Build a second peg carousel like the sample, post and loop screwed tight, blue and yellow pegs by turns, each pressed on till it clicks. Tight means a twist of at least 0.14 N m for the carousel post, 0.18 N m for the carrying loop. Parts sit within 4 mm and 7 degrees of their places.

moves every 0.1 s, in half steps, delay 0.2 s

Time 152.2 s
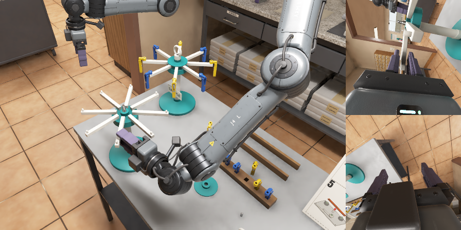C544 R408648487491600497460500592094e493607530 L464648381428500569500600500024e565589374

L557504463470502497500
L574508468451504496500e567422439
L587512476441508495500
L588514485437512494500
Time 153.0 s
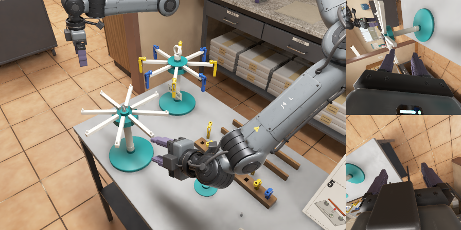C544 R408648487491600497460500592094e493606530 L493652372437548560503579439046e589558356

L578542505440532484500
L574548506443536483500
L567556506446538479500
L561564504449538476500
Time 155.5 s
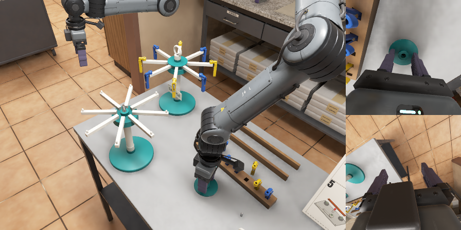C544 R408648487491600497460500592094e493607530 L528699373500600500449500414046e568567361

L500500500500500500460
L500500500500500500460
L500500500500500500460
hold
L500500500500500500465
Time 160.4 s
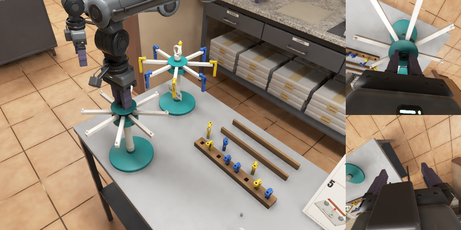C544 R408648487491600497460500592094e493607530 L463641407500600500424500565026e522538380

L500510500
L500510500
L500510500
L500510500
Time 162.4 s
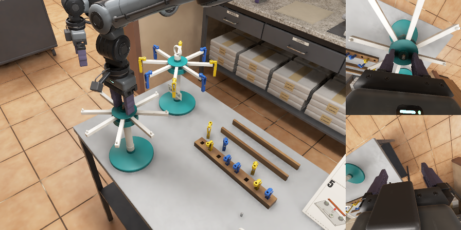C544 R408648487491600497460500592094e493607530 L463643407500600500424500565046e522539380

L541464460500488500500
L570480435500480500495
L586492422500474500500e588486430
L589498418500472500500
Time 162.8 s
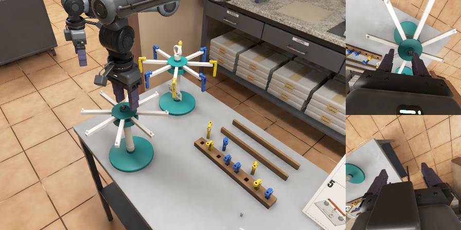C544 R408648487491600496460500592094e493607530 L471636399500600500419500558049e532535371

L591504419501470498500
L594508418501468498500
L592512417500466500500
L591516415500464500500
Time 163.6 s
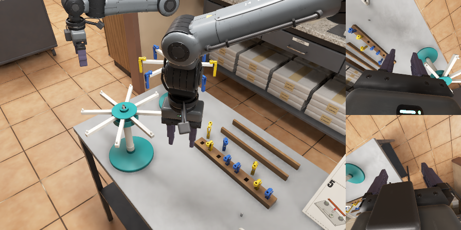C544 R408648487491600496460500592094e493606530 L512640363499600500401499511044e576536354

L586540422501464498500
L584546423500464500500
L581556426498466499500
L578566429498468499500
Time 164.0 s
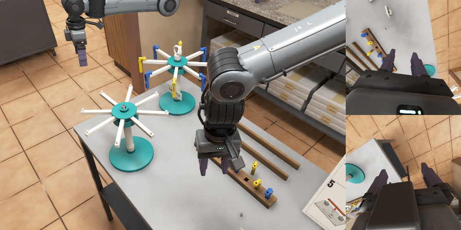C544 R408648487491600496460500592094e493606530 L531649346500600501401500484044e593540354

L570578435500470500500
L560588445500470500500
L541594462498474501500
L526590476498480501500
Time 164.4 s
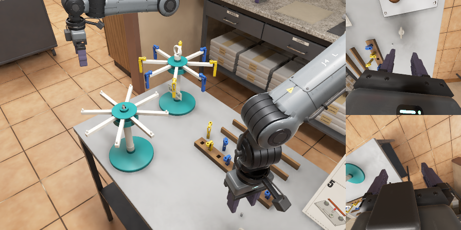C544 R408648487491600497460500592094e493606530 L547666331501600501408501461044e595544354

L512568489500486500500
L503544497500492500500
L498524499
L499514502
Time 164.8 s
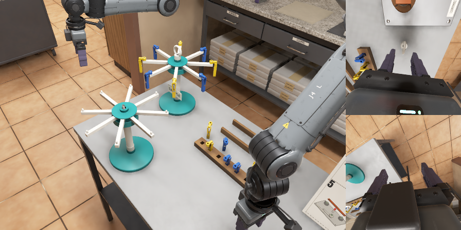C544 R408648487491600497460500592094e493606530 L551681328501600500413501450044e587552355

hold
L498504499
hold
hold
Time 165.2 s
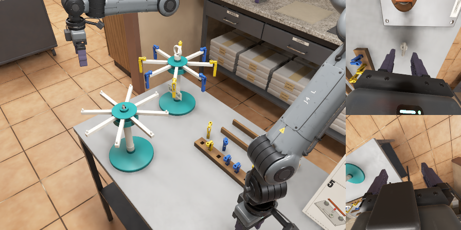C544 R408648487491600497460500592094e493606530 L551683328500600500413500450044e587553355

hold
L500512500
L500528500
L499542502499500502500
L499550502
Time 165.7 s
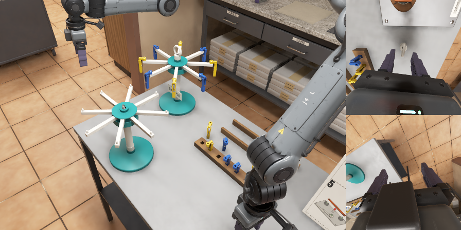C544 R408648487491600497460500592094e493606530 L551685328500600500413501450044e584555356

L500550500
L500544500
L500532500
L500522500
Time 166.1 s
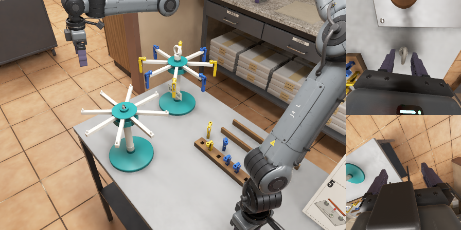C544 R408648487491600497460500592094e493606530 L550696328500600500413500450044e579563358

hold
hold
hold
L500500500500500500460
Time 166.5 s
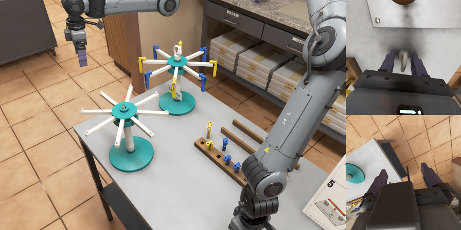C544 R408648487491600497460500592094e493606530 L550700328500600500413500450044e578566359

L500500500500500500460
L500500500500500500460
hold
L500500500500500500472
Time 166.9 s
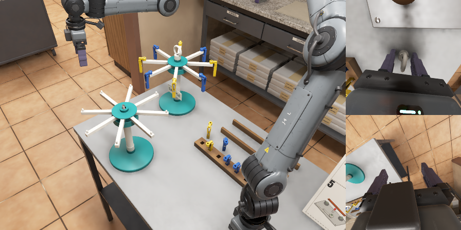C544 R408648487491600497460500592094e493606530 L550700328500600500413500450028e578566359

hold
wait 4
L500492500
L500480500
L500462500e512462487
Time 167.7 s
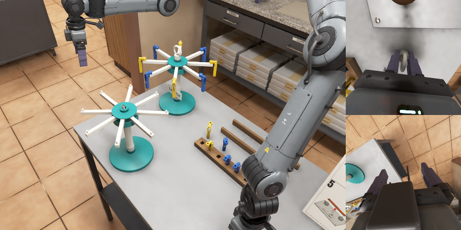C544 R408648487491600497460500592094e493606530 L550699328500600500413500450025e578565359

L497444503500498500500e522454482
L486420511500494500500e539440482
L474404525501490498500
L454402541502488499500
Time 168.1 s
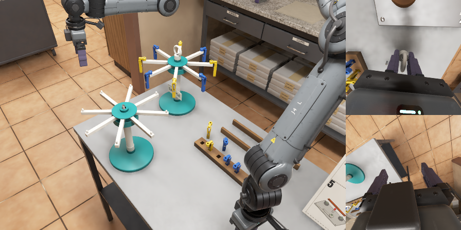C544 R408648487491600497460500592094e493607530 L549687329499600499414499448025e584555355

L440408553502488499500
L431418563501488498500
L425426569500488500500
L419434574500486500500
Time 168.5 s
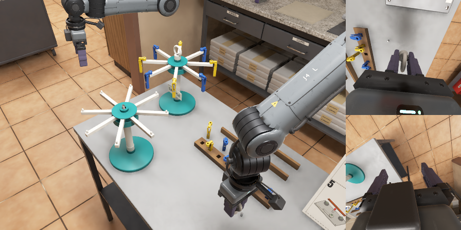C544 R408648487491600496460500592094e493606530 L537667340500600500419500441025e590546354

L417440575502484499500
L414446578502484499500e437490500
L414450578500486500500e426486503
L413454580500486500500
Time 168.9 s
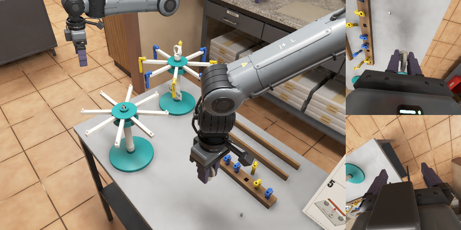C544 R408648487491600497460500592094e493606530 L519653356500600500427500432025e581543354

L413456580500484500500
L411460582500484500500
L411464582500486500500
L411466582500486500500
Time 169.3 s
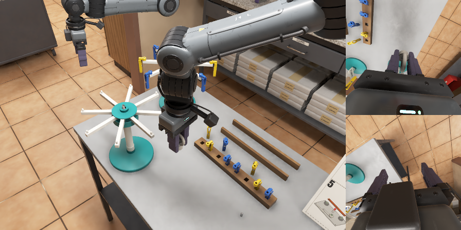C544 R408648487491600497460500592094e493606530 L502644372500600499434499425025e568542355

L411470582502486501500e402492539
L408474583502488501500
L410476584500488500500e401488558
L416482579500490500500e403468565
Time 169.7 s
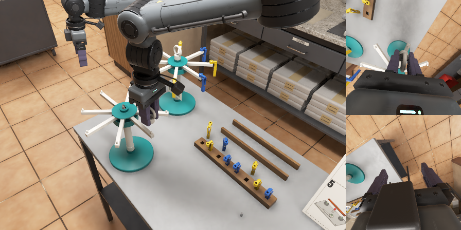C544 R408648487491600497460500592094e493607530 L479636392500600500443500418025e542541365

L425492567500492500500e418470565
L449502543500494500500e446490546
L477512522
L491514508
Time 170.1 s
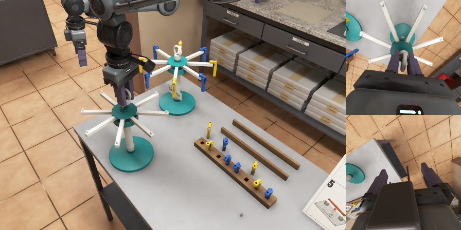C544 R408648487491600497460500592094e493606530 L464634406500600500449500414025e524536378

L497512503
L500506500
L501504498
L501502498500498500500
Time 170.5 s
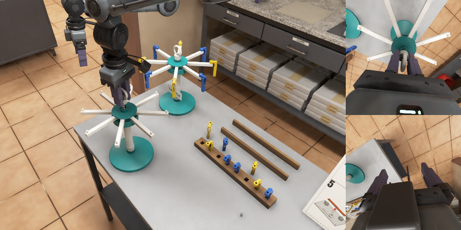C544 R408648487491600497460500592094e493606530 L462637407500600500449500414025e523538379

hold
hold
hold
L500504500500502500500
L500508500
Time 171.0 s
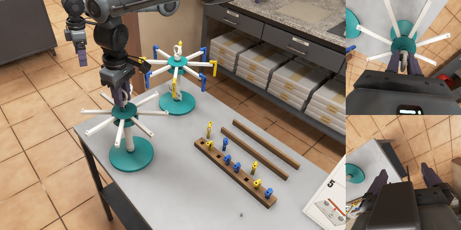C544 R408648487491600497460500592094e493606530 L462637407500600500450500414025e523538379

L500510500
L501508498
L501508498499500502500
L500508500
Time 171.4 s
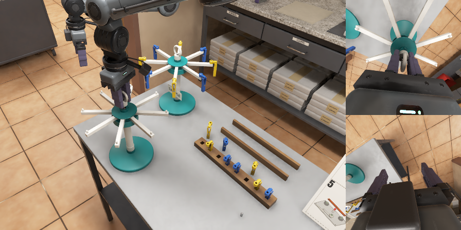C544 R408648487491600497460500592094e493606530 L463639407500600500449500414025e523539379

L500510500
L500508500
L500504500
hold
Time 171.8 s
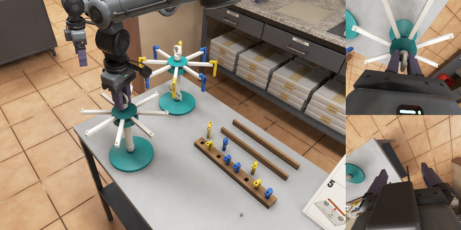C544 R408648487491600497460500592094e493606530 L462641407499600500449499414025e523540379

hold
L502504501500548500500
L502504501498598499500e489478507
L500504500498616499500
L500504500500616500500e491472510
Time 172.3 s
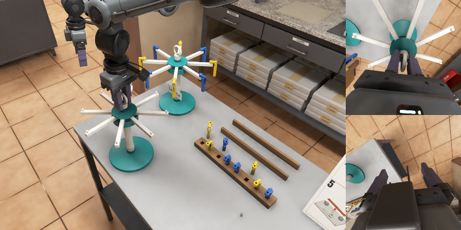C544 R408648487491600497460500592094e493606530 L462641407499600500430499429025e523539379

L502504501500616500500
L500504500498614499500
L500504500498616499500
L500504500500616500500
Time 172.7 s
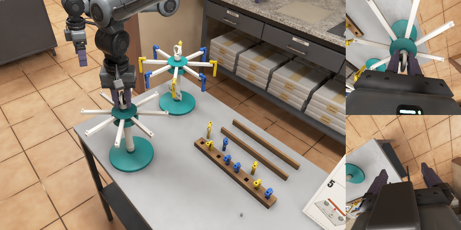C544 R408648487491600497460500592094e493607530 L462641407500600500402500519025e520532382

L500504500500616500500e496492505
L500504500500616500500e501504498
L500504500500616500500e501502498
L500504500500616500500e501504498
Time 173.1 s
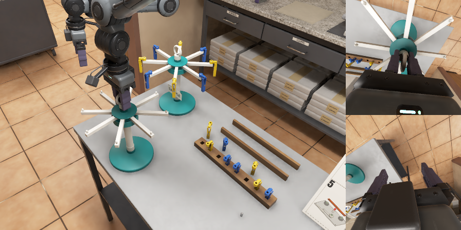C544 R408648487491600497460500592094e493607530 L462641407500600500451500587025e520529383

L500504500500616500500e501504498
L500504500500616500500e500498500
L500504500500616500500e500498500
L500504500500616500500e497500503
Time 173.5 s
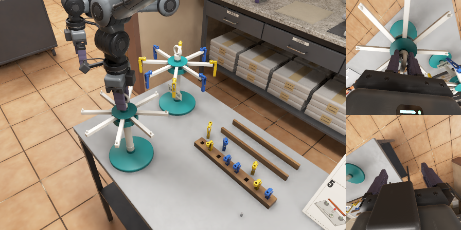C544 R408648487491600497460500592094e493606530 L462641407500600500525500597025e520530383

L500504500500616500500e497500503
L500504500500616500500e501504498
L500504500500616500500
L500504500500616500500
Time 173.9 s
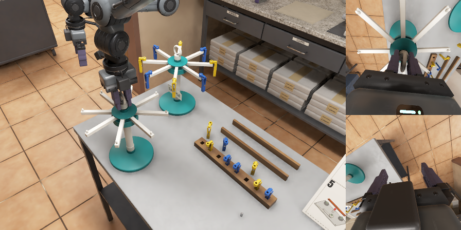C544 R408648487491600497460500592094e493606530 L462641407500600500595500532025e519529383

L500504500500616500500
L502504501500606500529
L502504501500566500500
L502504501500524500500
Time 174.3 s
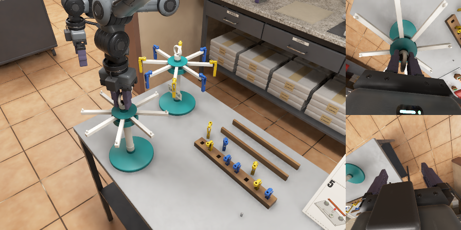C544 R408648487491600497460500592094e493606530 L462641407500600500591500459025e518525386

hold
hold
hold
L500500500500492500500
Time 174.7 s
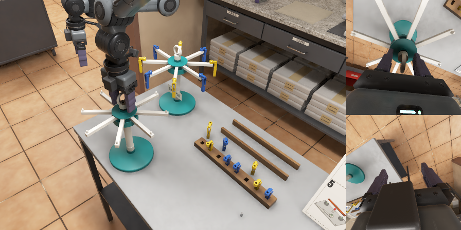C544 R408648487491600497460500592094e493606530 L463641407500600500581500442054e517523387

L500500500500452500500
L500500500500410500500
L499500502500392500500
L500500500500390500500
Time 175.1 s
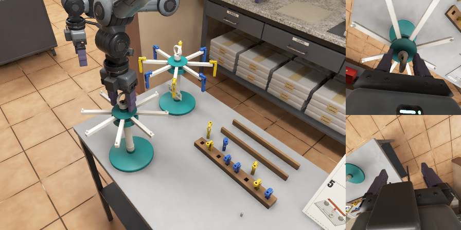C544 R408648487491600497460500592094e493606530 L463641407500600500596500474054e518526385

L500500500500388500500
L498500499499388502500
L500500500499390502500
L500500500500388500500
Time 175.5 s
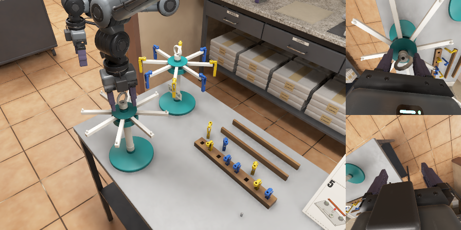C544 R408648487491600497460500592094e493606530 L462641407500600500589500546054e520531383

L500500500500388500500
L499500502500388500500
L500500500500388500500
L500502500500388500500
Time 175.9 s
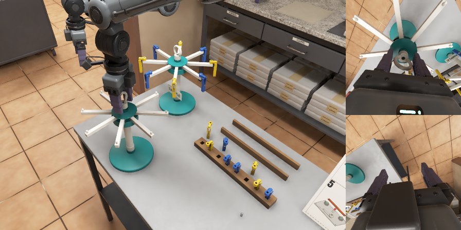C544 R408648487491600497460500592094e493606530 L462641407500600500514500599054e523539379

L500502500500388500500e507520496
L500500500500388500500
L498500499500388500500
L500500500500390500500e502510499
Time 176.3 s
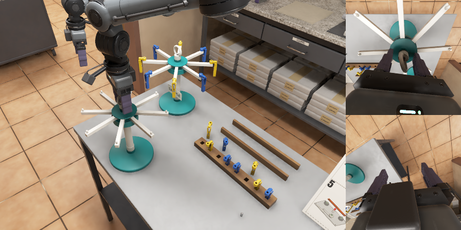C544 R408648487491600497460500592094e493606530 L463641407500600500442500582054e524544379

L500500500500390500500e500500500
L500500500499388502500e498498499
L499500502500388500500e498500501
L500500500500388500500e499500502
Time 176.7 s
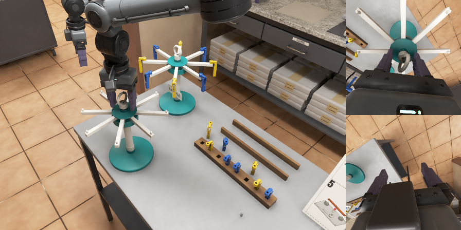C544 R408648487491600497460500592094e493607530 L462641407499600500400499500054e525546378

L498498499500388500500e502502501
L500500500500396500460e500500500
L502502501500434500460
L499500502500474500460
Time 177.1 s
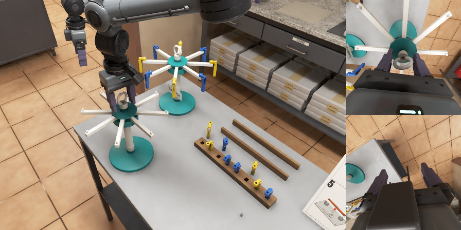C544 R408648487491600497460500592094e493607530 L462641407500600499432499426054e524546378

hold
L500500500500500500460
L500500500500500500490
L500500500500500500490
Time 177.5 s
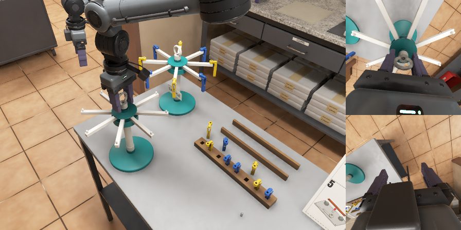C544 R408648487491600497460500592094e493607530 L462641407500600499441499419044e524547379

L500500500500500500490
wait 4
L500500500500548500500
L500500500500596500500e495476503
L500500500500610500500
L500500500500610500500
L500500500500612500500
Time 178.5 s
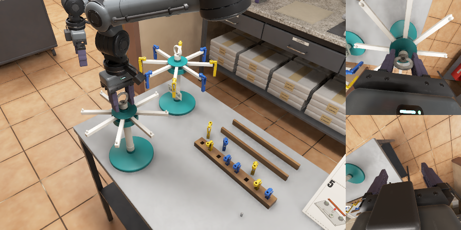C544 R408648487491600497460500592094e493606530 L462641407500600500411499454044e524543379

L500500500500614500500e490474505
L500500500500614500500
L500500500500612500500
L500500500500612500500e491470510
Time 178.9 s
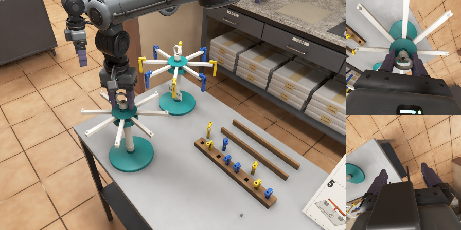C544 R408648487491600497460500592094e493607530 L462641407499600500407500536044e522538380

L500500500500612500500
L500500500498612499500
L500500500498612499500
L500500500500612500500e493484510
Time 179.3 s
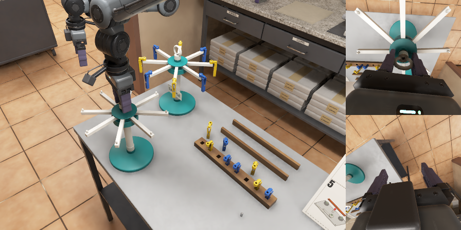C544 R408648487491600497460500592094e493606530 L462641407500600500466500594044e520532382

L500500500498612499500e497496503
L500500500498612499500e501502498
L500500500500612500500e500500500
L500500500500614500500e500500500
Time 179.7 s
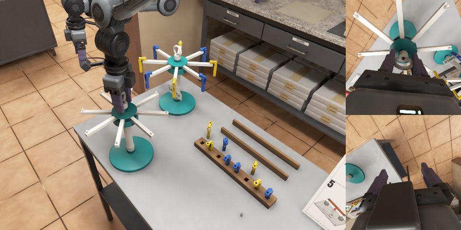C544 R408648487491600497460500592094e493606530 L462641407500600500549500587044e519530383

L500502500500614500500e500502500
L500502500500612500500e500496500
L500502500499612502500
L500502500500612500500
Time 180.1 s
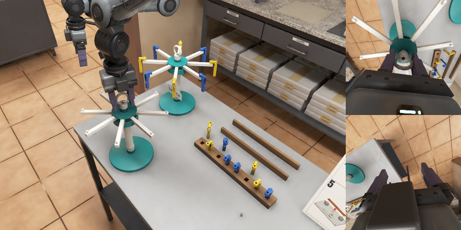C544 R408648487491600497460500592094e493607530 L462641407500600500598500520044e519530384

L500502500500604500514
L500500500499566502510
hold
L500500500
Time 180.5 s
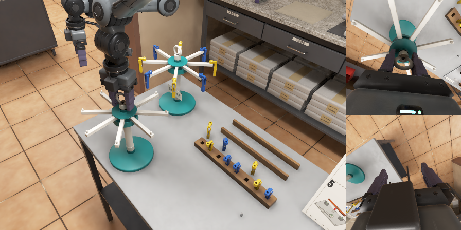C544 R408648487491600497460500592094e493607530 L462641407500600500583500445044e517525387

L500500500500492500500
L500500500500452500500
L500500500500410500500
L500500500500392500500
